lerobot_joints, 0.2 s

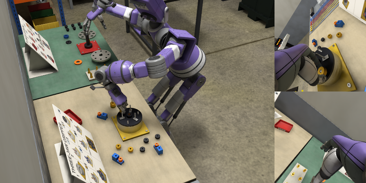R joints 133 48 -52 125 -94 115 -109, 422 -156 331, 0 0 -100, 100 0 0, 96, tips 15 -12 123, 21 106 124, 4 106 125, -13 107 122. L joints 141 45 -122 97 92 -110 141, 469 313 90, -24 -4 -97, 18 -98 0, 11, tips 14 -28 124, 15 -64 125, 7 -45 62, -10 -43 55. Torso joints 358. Base. Camera 888 1447 1211, -32 -70 -64, -90 43 -2
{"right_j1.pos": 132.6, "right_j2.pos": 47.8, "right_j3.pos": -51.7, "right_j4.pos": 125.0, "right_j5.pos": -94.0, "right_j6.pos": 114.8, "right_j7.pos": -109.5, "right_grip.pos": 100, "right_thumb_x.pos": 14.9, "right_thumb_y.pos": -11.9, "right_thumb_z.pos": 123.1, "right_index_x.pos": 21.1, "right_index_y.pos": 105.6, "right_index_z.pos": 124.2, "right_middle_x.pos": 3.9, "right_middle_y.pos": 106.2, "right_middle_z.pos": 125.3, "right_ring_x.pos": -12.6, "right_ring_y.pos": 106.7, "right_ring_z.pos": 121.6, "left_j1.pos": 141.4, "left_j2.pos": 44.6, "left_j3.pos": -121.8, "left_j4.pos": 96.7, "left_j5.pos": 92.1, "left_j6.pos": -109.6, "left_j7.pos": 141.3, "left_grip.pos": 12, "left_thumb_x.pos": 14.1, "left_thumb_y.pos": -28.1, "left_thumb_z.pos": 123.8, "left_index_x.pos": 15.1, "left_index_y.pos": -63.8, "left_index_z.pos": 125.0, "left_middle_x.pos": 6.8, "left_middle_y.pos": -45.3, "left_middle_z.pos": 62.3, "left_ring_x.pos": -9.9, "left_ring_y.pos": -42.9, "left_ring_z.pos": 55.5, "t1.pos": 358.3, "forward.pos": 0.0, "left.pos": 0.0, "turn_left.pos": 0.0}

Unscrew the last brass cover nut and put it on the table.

{"right_j1.pos": 132.6, "right_j2.pos": 47.9, "right_j3.pos": -51.7, "right_j4.pos": 125.1, "right_j5.pos": -94.0, "right_j6.pos": 114.8, "right_j7.pos": -109.4, "right_grip.pos": 100, "right_thumb_x.pos": 14.9, "right_thumb_y.pos": -11.9, "right_thumb_z.pos": 123.1, "right_index_x.pos": 21.1, "right_index_y.pos": 105.6, "right_index_z.pos": 124.3, "right_middle_x.pos": 3.9, "right_middle_y.pos": 106.2, "right_middle_z.pos": 125.3, "right_ring_x.pos": -12.6, "right_ring_y.pos": 106.7, "right_ring_z.pos": 121.6, "left_j1.pos": 141.9, "left_j2.pos": 45.0, "left_j3.pos": -121.9, "left_j4.pos": 98.2, "left_j5.pos": 90.6, "left_j6.pos": -109.3, "left_j7.pos": 139.4, "left_grip.pos": 11, "left_thumb_x.pos": 14.1, "left_thumb_y.pos": -27.1, "left_thumb_z.pos": 123.8, "left_index_x.pos": 15.1, "left_index_y.pos": -64.8, "left_index_z.pos": 125.0, "left_middle_x.pos": 6.8, "left_middle_y.pos": -45.0, "left_middle_z.pos": 62.7, "left_ring_x.pos": -9.9, "left_ring_y.pos": -42.6, "left_ring_z.pos": 55.8, "t1.pos": 358.3, "forward.pos": 0.0, "left.pos": 0.1, "turn_left.pos": 0.0}
